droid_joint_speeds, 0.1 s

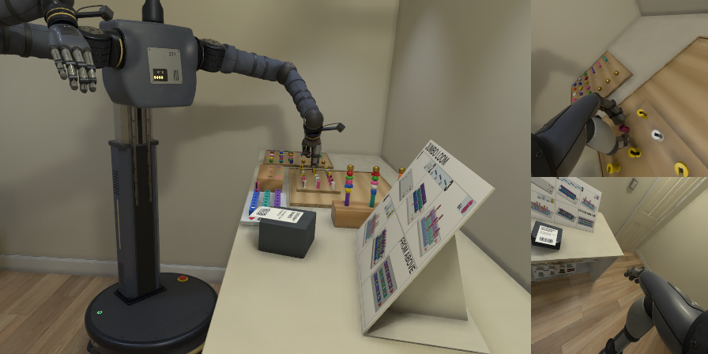R joints 67 97 -48 130 78 -77 46, 415 -400 351, 0 0 -100, 98 -18 0, 96, tips 15 -30 113, 21 123 113, 4 124 114, -13 124 110, -29 118 91. L joints 67 70 -99 96 63 -95 159, 385 506 46, 0 0 -100, 59 -81 0, 23, tips 15 -28 124, 24 -66 125, 7 -66 125, -10 -40 66, -22 -39 59. Torso joints 750. Base. Camera 1311 -761 410, -66 70 -26, 72 69 4

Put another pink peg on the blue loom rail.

[0.00, 0.00, 0.00, 0.00, 0.00, 0.00, 0.00, 0.00, 0.000, 0.000, 0.000, 0.000, 0.000, 0.000, 0.000, 0.000, 0.000, 0.000, 0.000, 0.000, 0.000, 0.000, 0.000, -0.06, -0.05, -0.01, -0.06, -0.02, 0.06, 0.03, 0.76, 0.000, 0.000, 0.000, 0.000, 0.000, 0.000, 0.000, 0.000, 0.000, 0.000, 0.000, 0.000, 0.000, 0.000, 0.000, 0.000, 0.000, 0.000, 0.00]
